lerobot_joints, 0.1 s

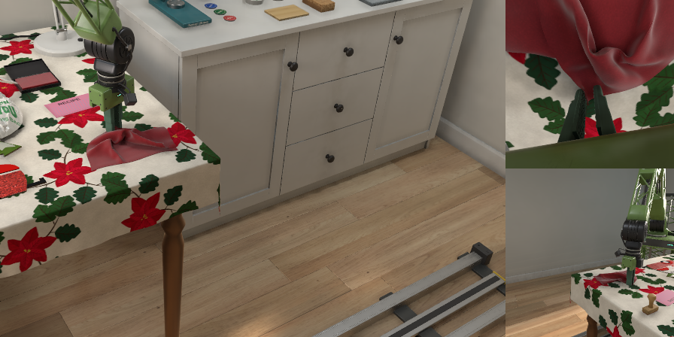R joints -5 52 92 0 36 99, 933 81 758, 0 0 -100, -100 6 0, 15. Torso joints 580. Camera -146 -849 1645, 74 36 -57, 49 -87 8
{"j1.pos": -5.3, "j2.pos": 52.2, "j3.pos": 92.3, "j4.pos": 0.0, "j5.pos": 35.8, "j6.pos": 98.8, "grip.pos": 14, "t1.pos": 580.2}

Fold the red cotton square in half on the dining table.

{"j1.pos": -5.3, "j2.pos": 52.5, "j3.pos": 92.3, "j4.pos": -0.1, "j5.pos": 35.3, "j6.pos": 98.9, "grip.pos": 0, "t1.pos": 579.8}
